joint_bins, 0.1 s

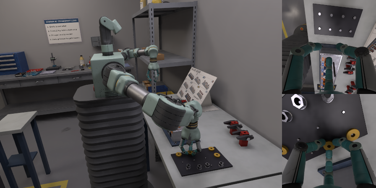R joints 69 67 -96 117 -134 85 89, 381 -345 22, 0 0 -100, -50 87 0, 21, tips 0 -18 146, 16 9 146, -17 10 146. L joints 91 72 -83 124 -125 119 46, 377 358 224, 0 0 -100, 82 57 0, 41, tips 0 28 146, 25 -14 146, -25 -14 147. Torso joints 455. Base. Camera 34 -1056 625, 15 93 -34, 98 -18 -6

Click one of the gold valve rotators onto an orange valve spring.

133 128 123 129 130 127 129 12 128 128 128 128 128 128 128 128 128 128 128 128 128 128 128 128 73 128 128 128 128 128 128 128 128 128 128 128 128 128
